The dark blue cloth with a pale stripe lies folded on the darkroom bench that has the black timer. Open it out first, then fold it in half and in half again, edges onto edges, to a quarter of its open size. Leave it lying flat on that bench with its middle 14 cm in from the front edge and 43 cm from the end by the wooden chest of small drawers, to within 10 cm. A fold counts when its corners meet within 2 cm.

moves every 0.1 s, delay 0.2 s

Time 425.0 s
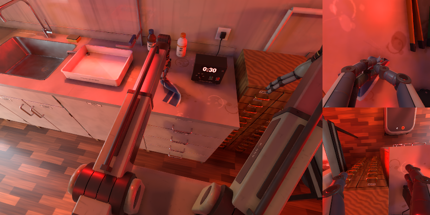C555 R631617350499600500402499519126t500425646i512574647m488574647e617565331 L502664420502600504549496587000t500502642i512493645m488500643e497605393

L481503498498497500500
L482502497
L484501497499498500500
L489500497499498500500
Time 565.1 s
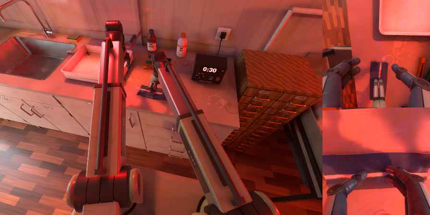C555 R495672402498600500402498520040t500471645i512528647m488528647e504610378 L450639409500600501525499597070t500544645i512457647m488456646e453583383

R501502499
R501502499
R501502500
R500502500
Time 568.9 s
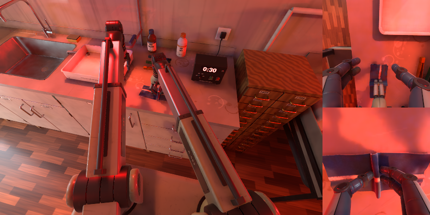C555 R495674402498600500402498520011t500487643i512515645m488515645e504611378 L450639409500600501525499597070t500544645i512457647m488456646e453583383

hold
R501502500i500498500m500498500
Rt500502500i500498500m500498500
Rt500501500
R501501500t500502500i500498500m500498500
Ri500497500m500497500
hold
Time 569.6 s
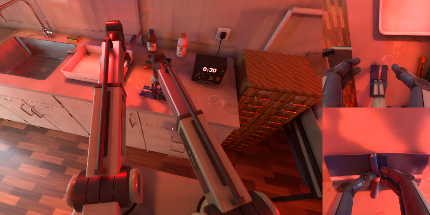C555 R495674402498600500402498520002t500491643i512511645m488510645e504612378 L450639409500600501525499597070t500544645i512457647m488456646e453583383

Rt500503499
R501502500i500497499m500497499
Rt500503499
Rm500497499
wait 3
R501497500
R501495500
R501492500
R501490499i500497500
R500489499501501500500t500502500m500497500
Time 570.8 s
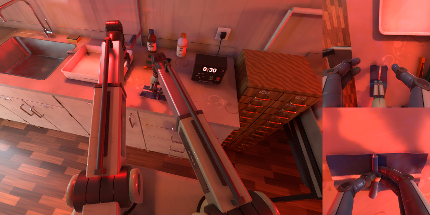C555 R495673402498600500402498520000t500493643i512509645m488509645e504611378 L450639409500600501525499597070t500544645i512457647m488456646e453583383

R500488500
R499487500t500503499
R499486500t500504499i500497499m500496499
R499485499i500496499
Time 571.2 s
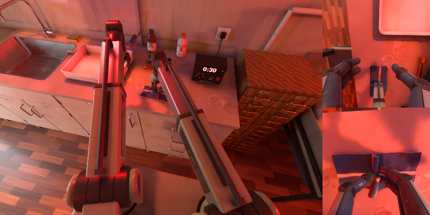C555 R495670402498600501402498521000t500493643i512508645m488509645e504608377 L450639409500600501525499597070t500544645i512457647m488456646e453583383

R500484499500500501500
R500482500
R501481501t500504498m500495498
R500481501i500496498
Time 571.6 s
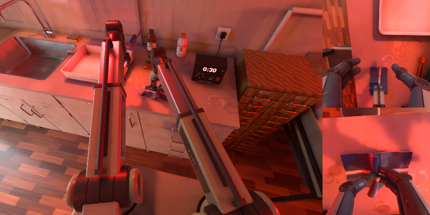C555 R495665402498600501402498521000t500493643i512508646m488508646e504604377 L450639409500600501525499597070t500544645i512457647m488456646e453583383

R500482500
R499481500500500501500
R499481500
R499482501
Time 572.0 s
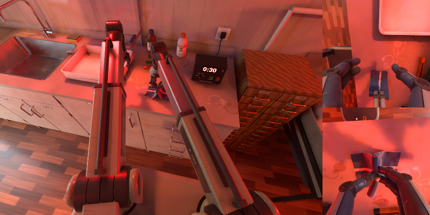C555 R495658403497600501402497521000t500493643i512508645m488508646e504599377 L450639409500600501525499597070t500544645i512457647m488456646e453583383

R498483501500500501500
R497484501501500502500
R497485501501500503500
R495486501501500504500
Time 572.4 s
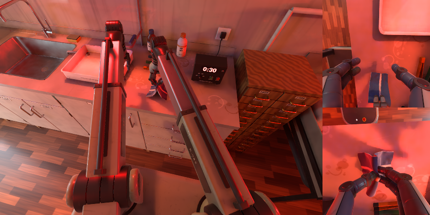C555 R494652403496600501402496521000t500493643i512508645m488508646e504593378 L450639409500600501525499597070t500544645i512457647m488456646e453583383

R494487502501500504500
R491488503501500504500
R490489503501500504500
R490489503
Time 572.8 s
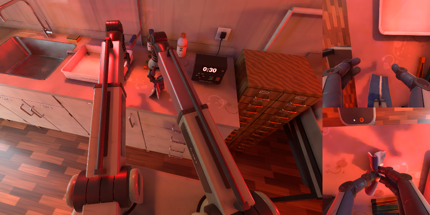C555 R492647403492600502403492521000t500493643i512508645m488508646e505589378 L450639409500600501525499597070t500544645i512457647m488456646e453583383

R490490503500500503500
R489490502500500504500
R489491502501500504500
R490492502501500503500
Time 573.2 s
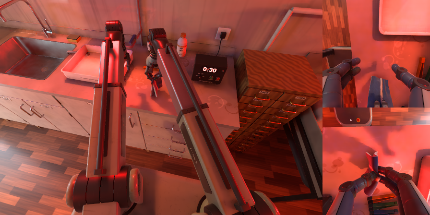C555 R488644405488599503403488521000t500493643i512508645m488508646e503587379 L450639409500600501525499597070t500544645i512457647m488456646e453583383

R490493503501500502500
R491494503501500502500
R492495502501500502500
R495496501
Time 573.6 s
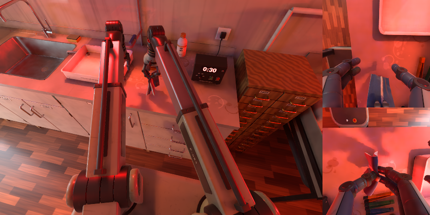C555 R484641406485599504403484521000t500493643i512508645m488508646e502585379 L450639409500600501525499597070t500544645i512457647m488456646e453583383

R498498501500500501500
hold
R501499500
hold
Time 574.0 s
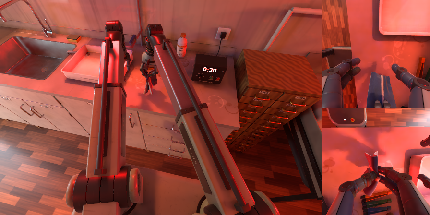C555 R482640406483598505404482520000t500493643i512508645m488508646e501584380 L450639409500600501525499597070t500544645i512457647m488456646e453583383

hold
hold
hold
hold
